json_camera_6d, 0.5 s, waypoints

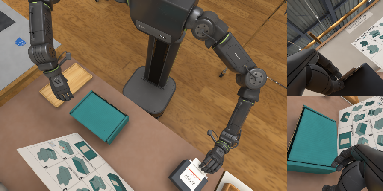R -338 -19 757, -12 29 95, 40 89 -23, 38, tips 13 14 104, 18 65 105, 3 65 105, -11 66 102, -24 67 92. L 256 313 734, -67 73 13, 29 9 95, 4, tips 13 -32 105, 18 -47 106, 3 -50 106, -10 -45 103, -23 -50 92. Base. Camera 861, 6 -42 -91
{"right": {"position": [-0.338, -0.019, 0.757], "rotation": [0.908, -0.354, 0.223, 0.401, 0.888, -0.226], "gripper": 0.038, "thumb": [0.013, 0.014, 0.104], "index": [0.018, 0.065, 0.105], "middle": [0.003, 0.065, 0.105], "ring": [-0.011, 0.066, 0.102], "little": [-0.024, 0.067, 0.092]}, "left": {"position": [0.256, 0.313, 0.734], "rotation": [-0.686, -0.676, 0.269, 0.286, 0.089, 0.954], "gripper": 0.004, "thumb": [0.013, -0.032, 0.105], "index": [0.018, -0.047, 0.106], "middle": [0.003, -0.050, 0.106], "ring": [-0.010, -0.045, 0.103], "little": [-0.023, -0.050, 0.092]}, "base": [0.000, 0.000, 0.000]}

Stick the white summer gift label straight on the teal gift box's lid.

{"right": {"position": [-0.338, -0.018, 0.757], "rotation": [0.908, -0.354, 0.223, 0.401, 0.888, -0.226], "gripper": 0.038, "thumb": [0.013, 0.014, 0.104], "index": [0.018, 0.065, 0.105], "middle": [0.003, 0.065, 0.105], "ring": [-0.011, 0.065, 0.102], "little": [-0.023, 0.066, 0.092]}, "left": {"position": [0.257, 0.308, 0.724], "rotation": [-0.686, -0.676, 0.269, 0.292, 0.083, 0.953], "gripper": 0.001, "thumb": [0.014, -0.044, 0.101], "index": [0.017, -0.038, 0.103], "middle": [0.003, -0.044, 0.104], "ring": [-0.010, -0.041, 0.101], "little": [-0.023, -0.042, 0.092]}, "base": [0.000, 0.000, 0.000]}
